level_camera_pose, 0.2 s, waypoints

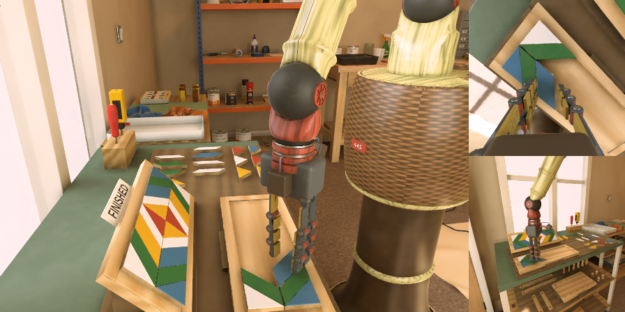R 88 377 507, 0 100 0, -78 0 63, 39. Base. Camera 445, 0 37 93, 100 1 0
R522594377500600500422500563039 B500500500

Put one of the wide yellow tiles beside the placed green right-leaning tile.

R521592386500600500425500566039
